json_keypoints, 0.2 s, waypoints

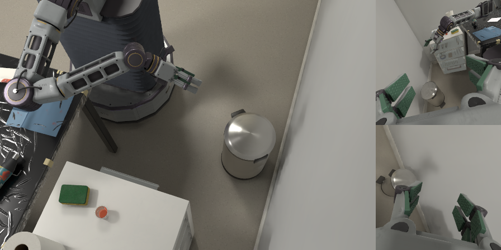R 556 -345 894, 83 12 -55, 51 -57 65, 78. L 406 75 1048, 17 -90 -41, -99 -15 -8, 112. Camera 810 -1000 2119, -16 37 -92, 95 32 -4
{"right": {"points": [456.4, -359.4, 959.2, 531.1, -317.6, 861.9, 580.7, -373.3, 925.3]}, "left": {"points": [386.1, 183.0, 1097.5, 341.3, 65.6, 1043.1, 471.4, 85.2, 1053.6]}}

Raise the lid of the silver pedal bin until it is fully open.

{"right": {"points": [461.7, -349.9, 950.2, 536.8, -311.9, 851.7, 585.4, -367.7, 915.9]}, "left": {"points": [386.3, 183.0, 1097.3, 341.5, 65.5, 1043.0, 471.6, 85.2, 1053.6]}}
